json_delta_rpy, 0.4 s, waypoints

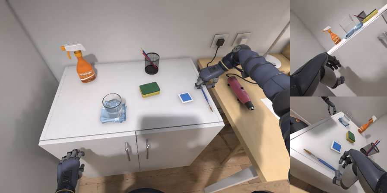R 598 -368 785, 1 0 -100, 2 100 0, 12, tips 17 28 107, 18 65 108, 6 43 74, -10 40 66, -22 39 60. L 335 236 695, 56 3 -83, -83 -4 -56, 31, tips 15 -24 124, 21 -70 125, 4 -70 125, -13 -70 121, -28 -72 109. Camera 126 -9 1343, 63 -7 -77, -11 -99 0

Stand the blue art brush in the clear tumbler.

{"right": {"position": {"x": -1.6, "y": -3.8, "z": -16.6}, "rotation": {"roll": 0.1, "pitch": 0.5, "yaw": -1.3}, "grip": 0.11, "thumb": {"thumb_x": 0.0, "thumb_y": 1.0, "thumb_z": 0.0}, "index": {"index_x": -0.4, "index_y": -0.7, "index_z": -0.2}, "middle": {"middle_x": 0.0, "middle_y": -0.1, "middle_z": -0.4}, "ring": {"ring_x": 0.0, "ring_y": 0.0, "ring_z": 0.1}, "little": {"little_x": 0.2, "little_y": 0.0, "little_z": 0.1}}, "left": {"position": {"x": -0.1, "y": 0.1, "z": 0.1}, "thumb": {"thumb_x": 0.1, "thumb_y": 0.2, "thumb_z": 0.0}, "index": {"index_x": 0.0, "index_y": -0.1, "index_z": 0.0}, "middle": {"middle_x": 0.0, "middle_y": -0.1, "middle_z": 0.0}, "ring": {"ring_x": 0.0, "ring_y": -0.1, "ring_z": 0.0}, "little": {"little_x": 0.0, "little_y": -0.2, "little_z": 0.0}}}
